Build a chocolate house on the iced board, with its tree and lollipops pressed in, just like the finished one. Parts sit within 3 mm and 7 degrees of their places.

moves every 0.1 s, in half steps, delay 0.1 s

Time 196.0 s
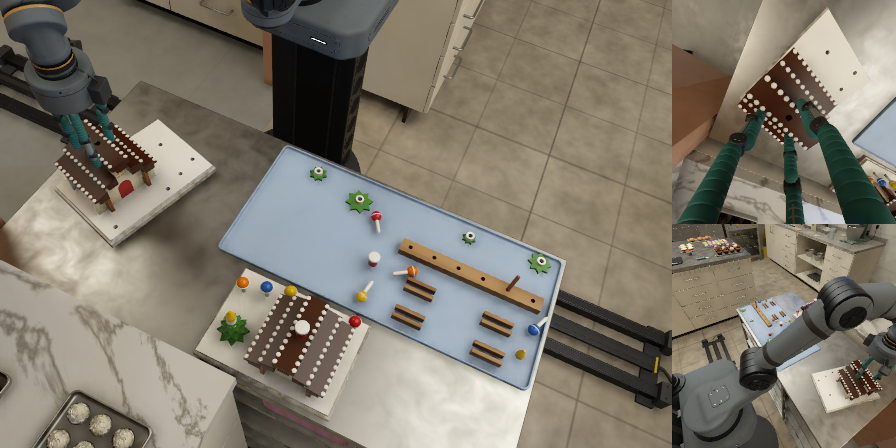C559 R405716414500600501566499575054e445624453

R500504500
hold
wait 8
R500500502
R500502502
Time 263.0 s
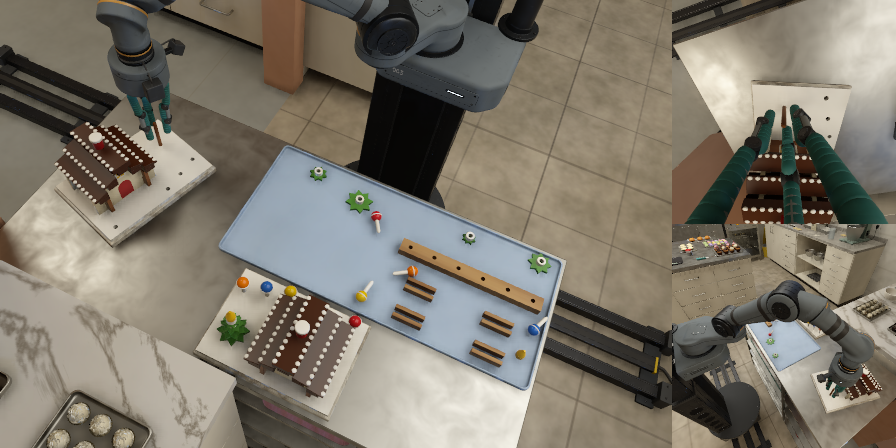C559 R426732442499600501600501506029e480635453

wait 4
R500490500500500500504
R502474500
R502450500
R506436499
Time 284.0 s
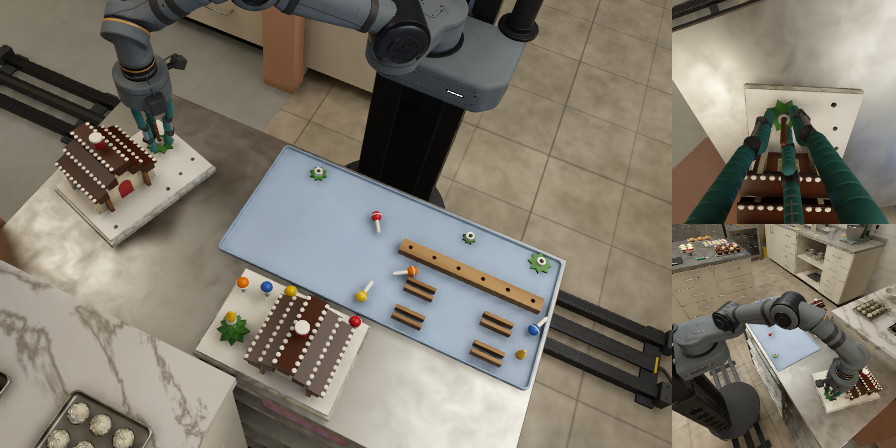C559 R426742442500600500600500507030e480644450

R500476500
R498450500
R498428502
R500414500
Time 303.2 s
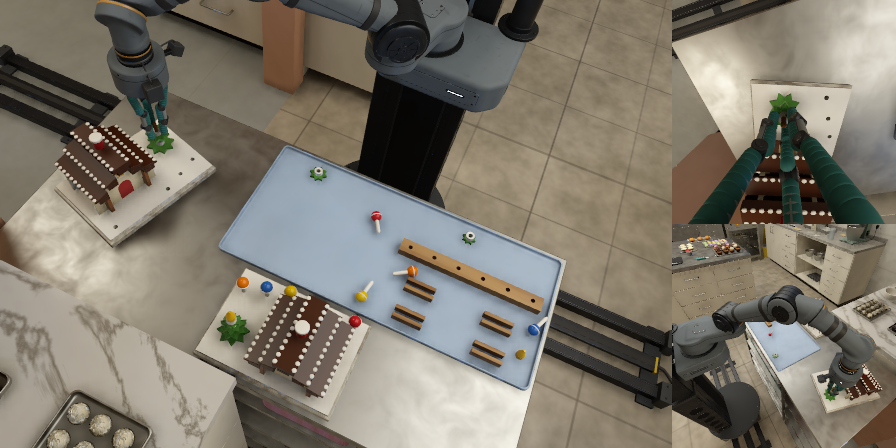C559 R426733442499600500600501507016e481640451

R500518500
R500516502
R500512502
R500510500
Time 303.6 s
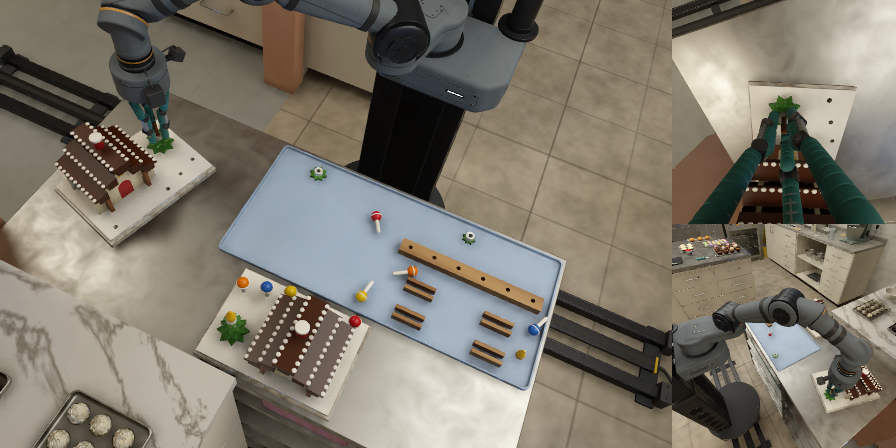C559 R426737442499600500600501507016e481642451

hold
hold
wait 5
R500504500500500498514
hold
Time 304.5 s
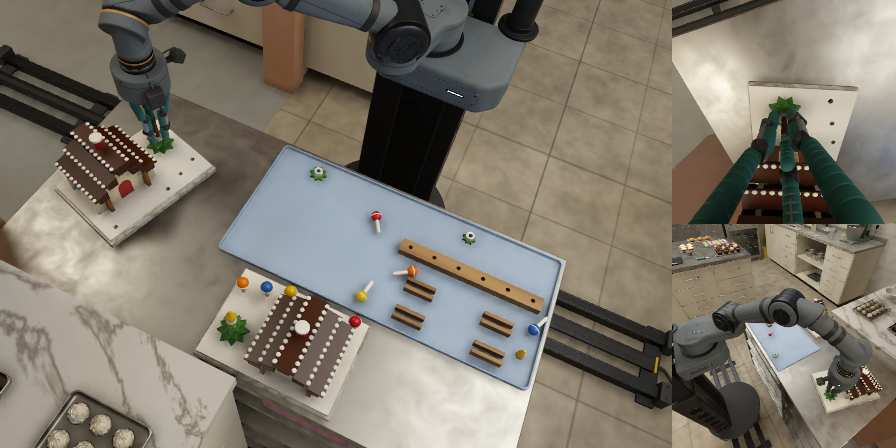C559 R426738442499600500600501507016e481642451

hold
R500500500
hold
hold
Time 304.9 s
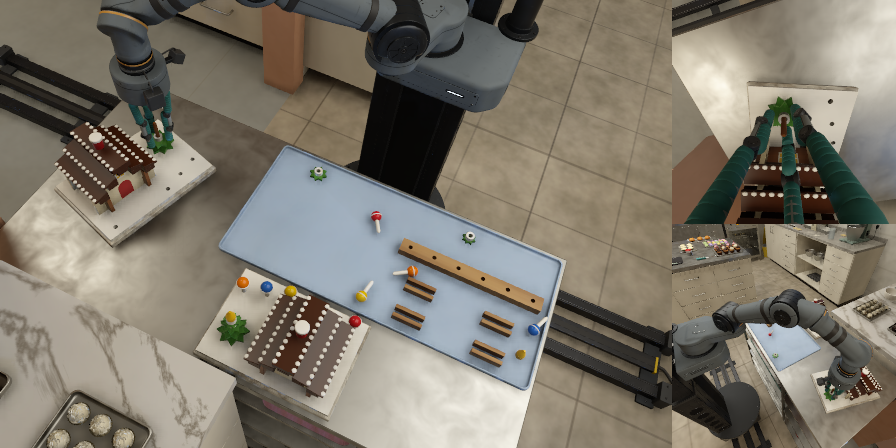C559 R426738442500600500600500507031e480643450

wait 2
R500488500
R498474502
R500450502
R504432503
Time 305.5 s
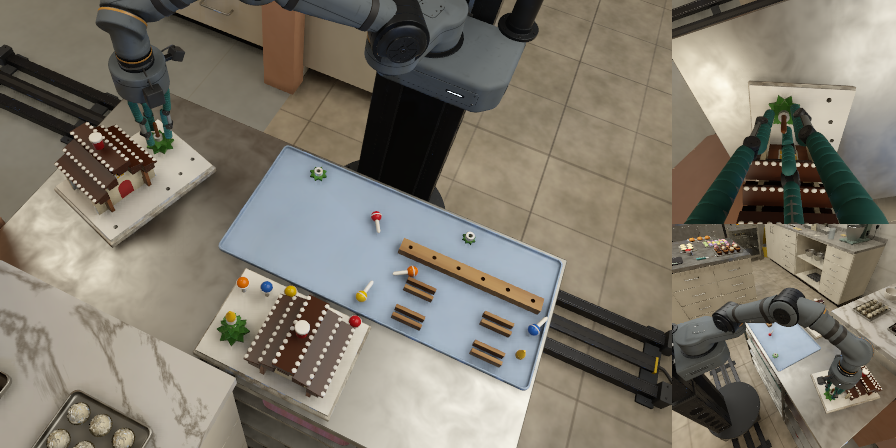C559 R426736442500600500600500507031e481641451

R514426499
R527436497
R556464494
R583494493
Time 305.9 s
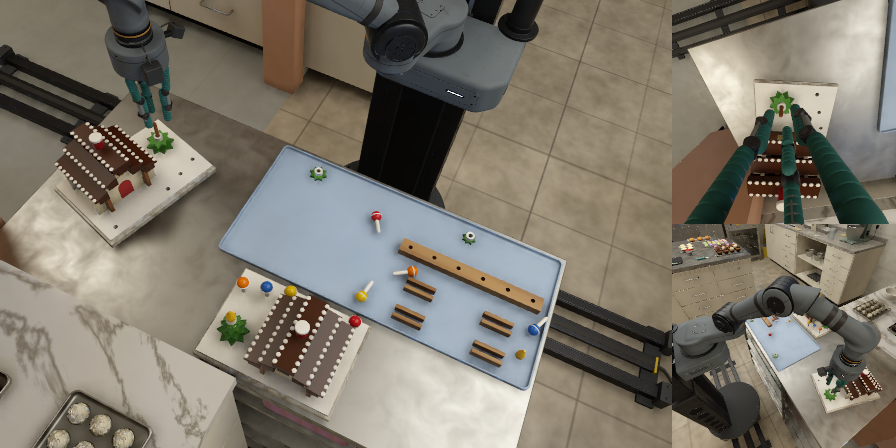C559 R430720442499600500600501507031e489630451

R597508489
R602510488500502500500
R599510490e580470484
R599508490
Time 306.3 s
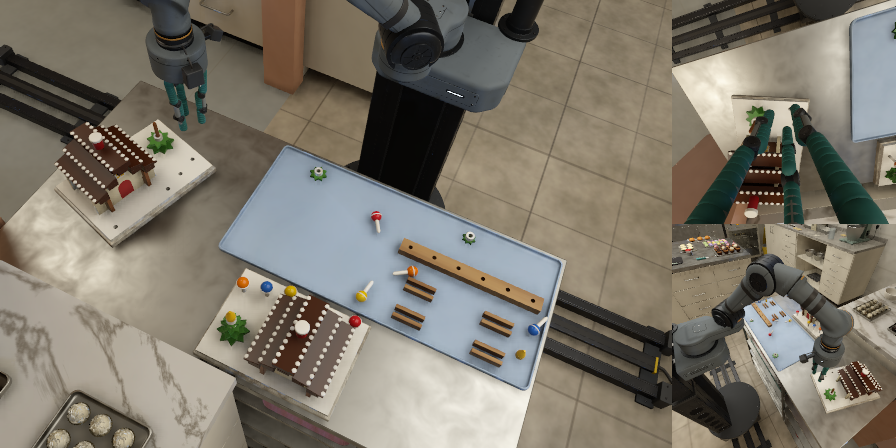C559 R451721440498600499600502506031e507621448

R597506489
R597508489503502496500
R598508487
R598508485
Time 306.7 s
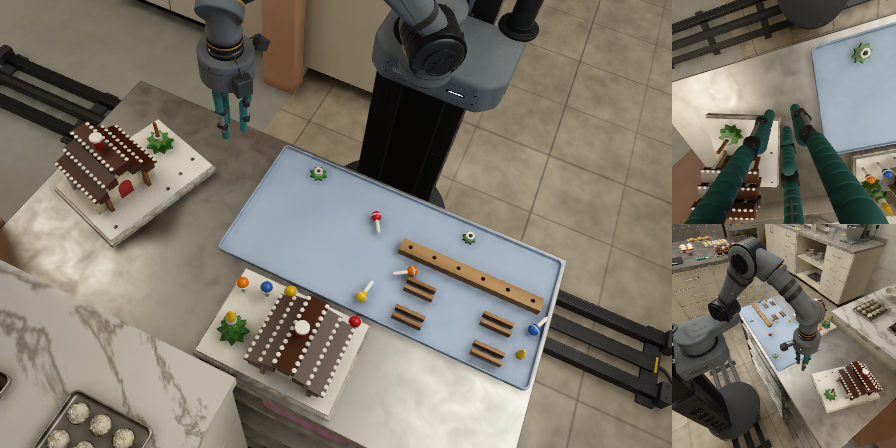C559 R472723437499600500600501505031e523615446

R598510487500502498500
R598514487
R598514487
R596512487
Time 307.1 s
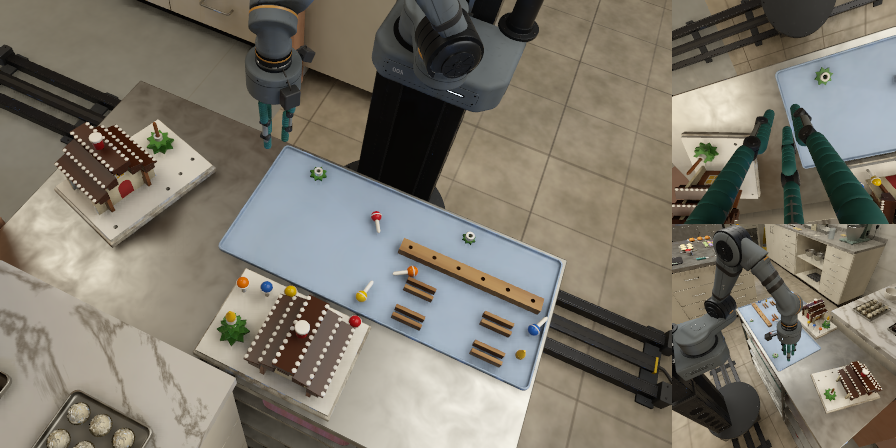C559 R493726434499600500600501504031e537611445

R592514488
R581524490
R550544493500502498500
R521560496
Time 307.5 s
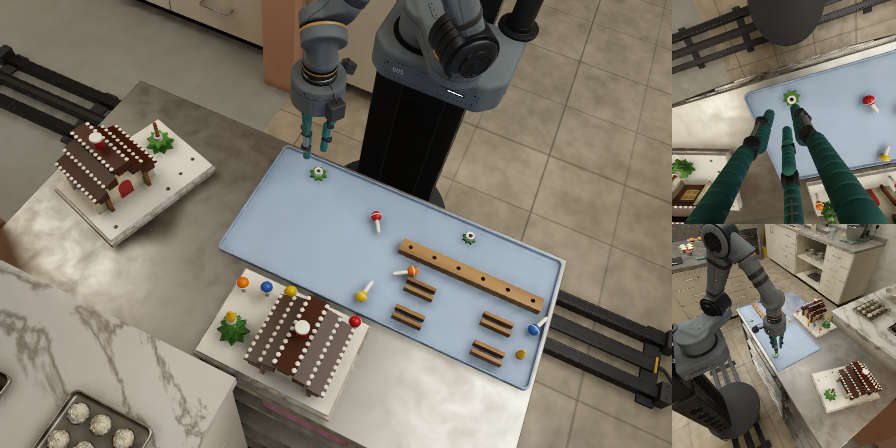C559 R512730432499600500600501504031e545610443

R502554498
R500534500
R502514502
R502504502
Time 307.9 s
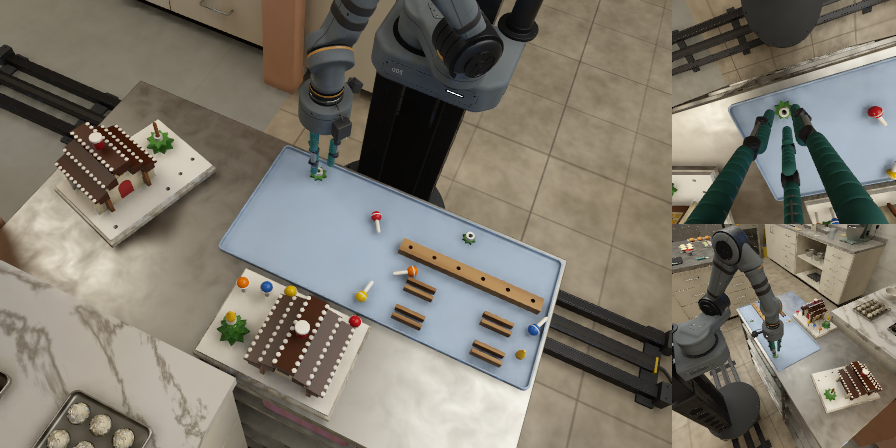C559 R513740432500600500600500503031e539614441

hold
hold
hold
hold
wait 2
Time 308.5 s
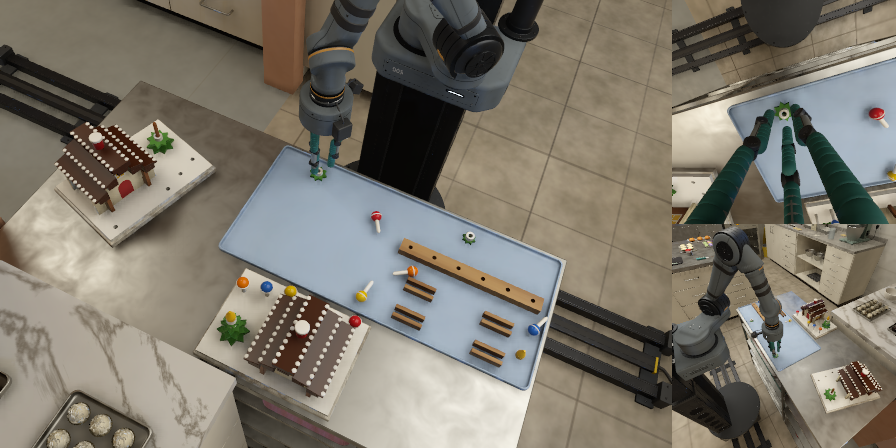C559 R513740432500600500600500503031e539614441

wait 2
R500508498
R498514498
R498520498502498500500
R500522498
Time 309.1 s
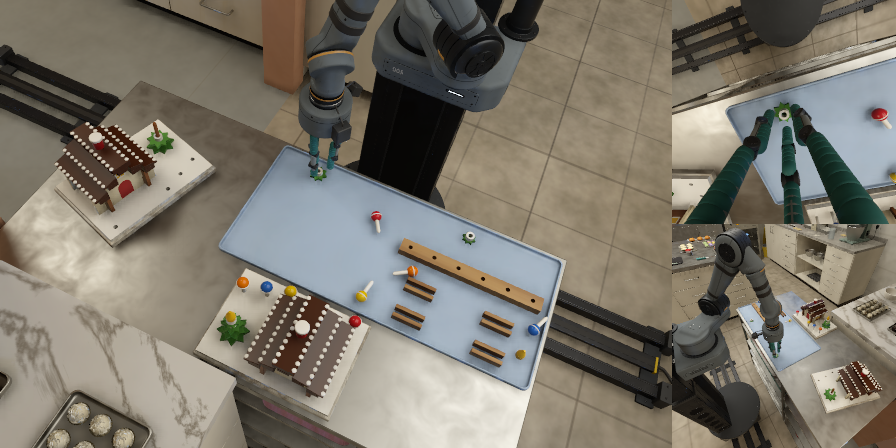C559 R513743432500600500600500504031e537616440

R500520498e493516495
R500516500
hold
R500502502
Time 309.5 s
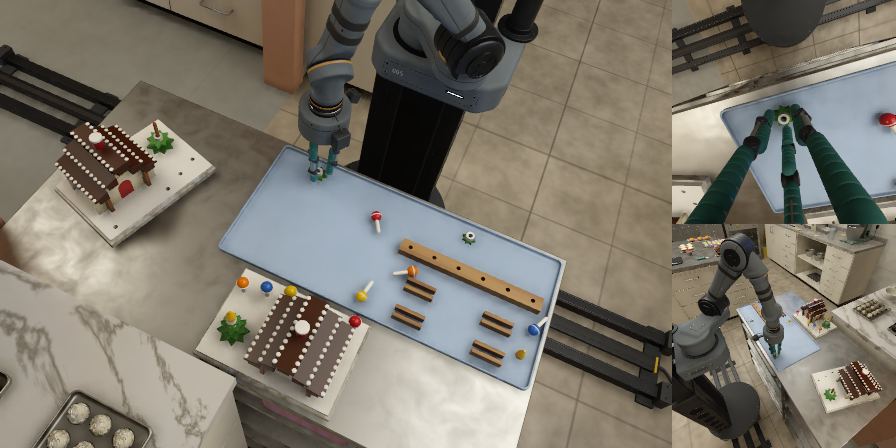C559 R513746431500600501600500504031e535619439

hold
hold
R500500500500500500483
hold
hold
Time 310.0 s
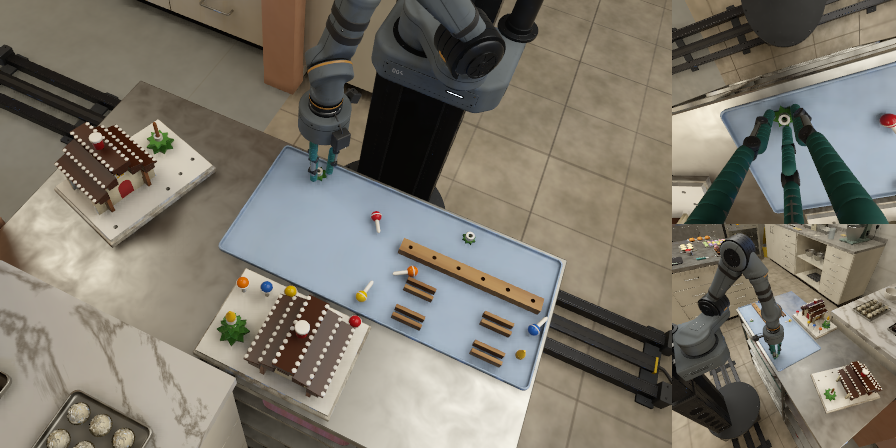C559 R513746432500600501600500504030e535619439

hold
hold
hold
hold
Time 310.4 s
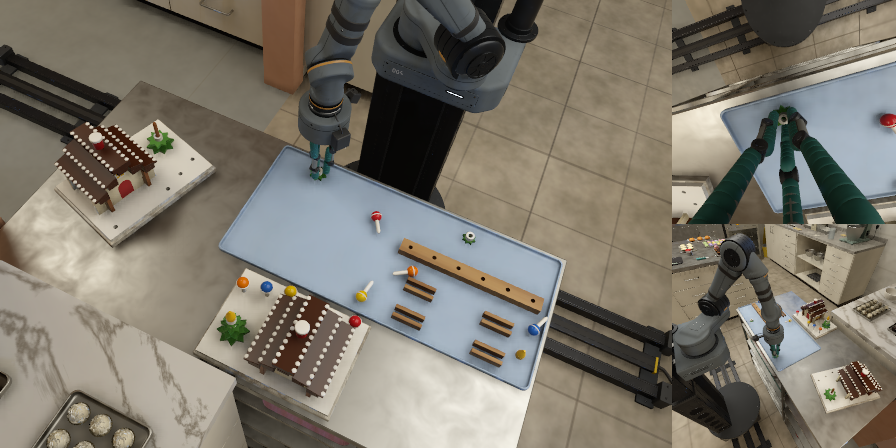C559 R513746432500600501600500504017e535619439

hold
hold
hold
hold
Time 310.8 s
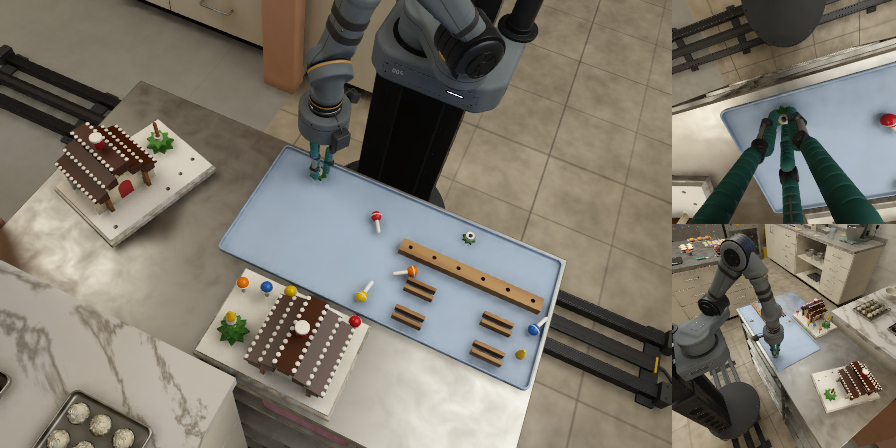C559 R513746432500600501600500504017e535619439

hold
hold
hold
hold
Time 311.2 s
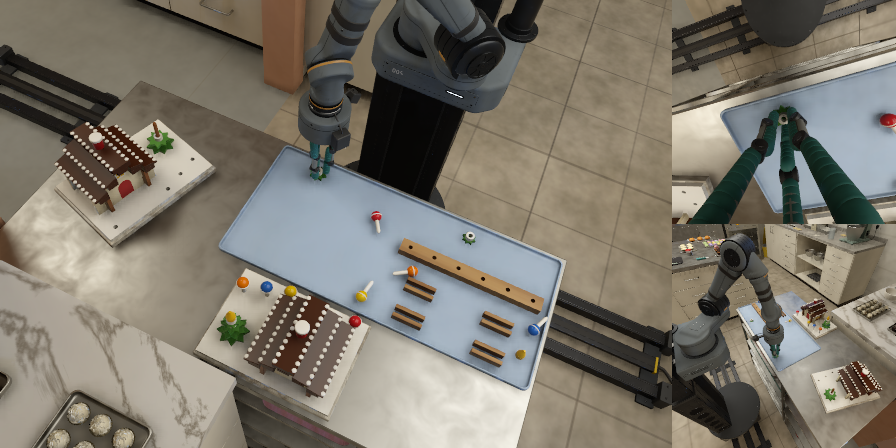C559 R513746432500600501600500504017e535619439

hold
hold
hold
hold
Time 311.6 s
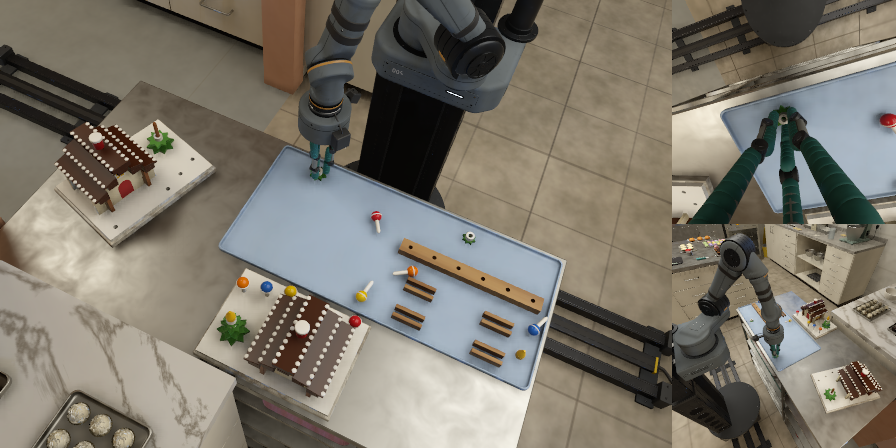C559 R513746432500600501600500504017e535619439

hold
hold
hold
hold
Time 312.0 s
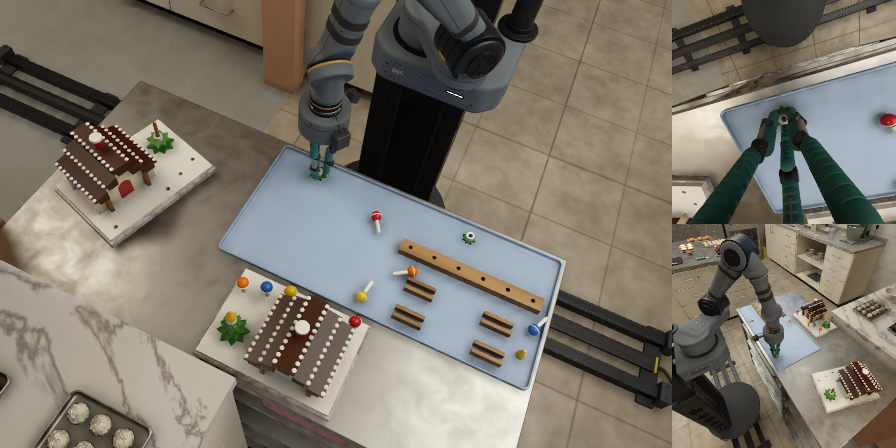C559 R513746432500600501600500504017e535619439

hold
hold
hold
hold
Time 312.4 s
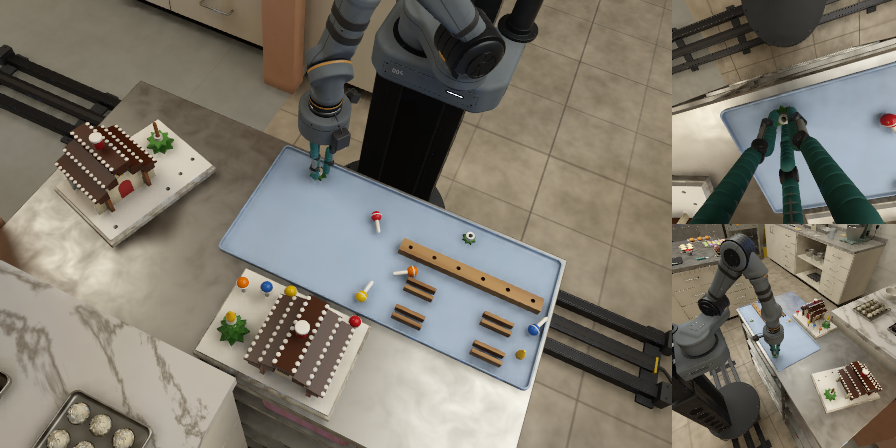C559 R513746432500600501600500504017e535619439

R500488498
R500472498
R500450500
R496434501
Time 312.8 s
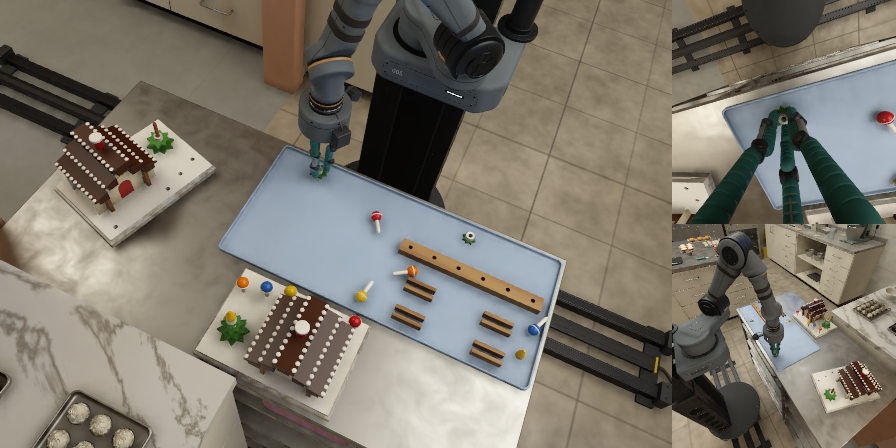C559 R513742431499600501600501504017e540615441

R471438503
R442452506500498498500
R413466507500496498500
R399476510
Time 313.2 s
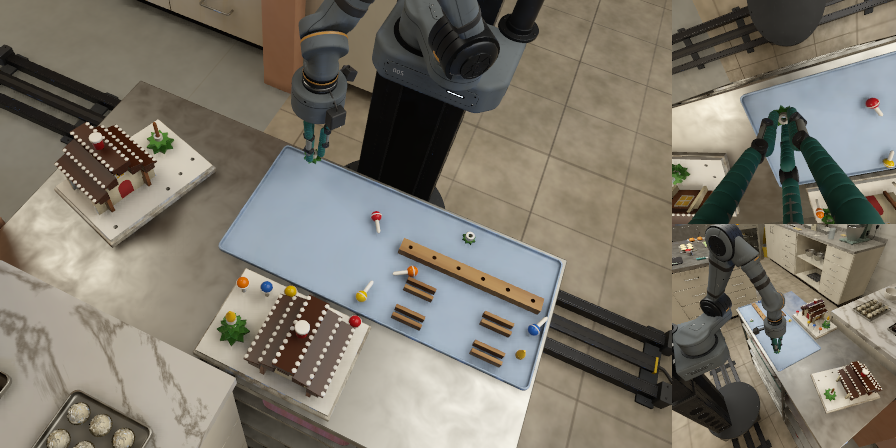C559 R507731432499600501600501504017e542611443

R397480510500496500500
R399480508
R401480508500496502500
R401480508
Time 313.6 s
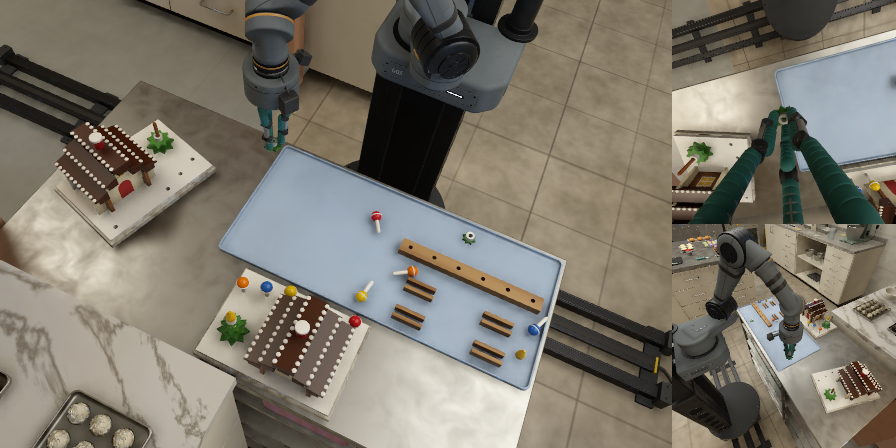C559 R485726434501600501600499507017e528614444

R403478509498498502500
R405478509498496502500
R405478509
R405480509500496502500
